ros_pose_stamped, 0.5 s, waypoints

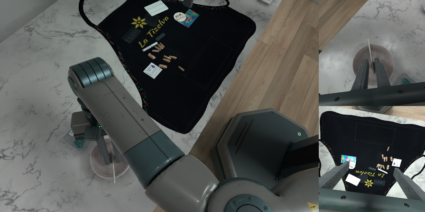R 662 81 246, 0 0 -100, 0 100 0, 128. L 610 559 37, -31 30 -90, 70 72 0, 17. Camera 493 604 635, 15 -38 -91, -83 -55 9
right_pose: {position: {x: 0.6624, y: 0.0806, z: 0.2462}, orientation: {x: 0.000, y: -1.000, z: 0.001, w: 0.001}}
right_gripper: {position: 0.1280}
left_pose: {position: {x: 0.6104, y: 0.5594, z: 0.0369}, orientation: {x: -0.366, y: -0.903, z: -0.083, w: 0.208}}
left_gripper: {position: 0.0173}

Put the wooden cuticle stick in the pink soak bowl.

right_pose: {position: {x: 0.6624, y: 0.0806, z: 0.2463}, orientation: {x: 0.000, y: -1.000, z: 0.001, w: 0.000}}
left_pose: {position: {x: 0.6099, y: 0.5603, z: 0.0584}, orientation: {x: -0.367, y: -0.903, z: -0.084, w: 0.209}}
left_gripper: {position: 0.0176}
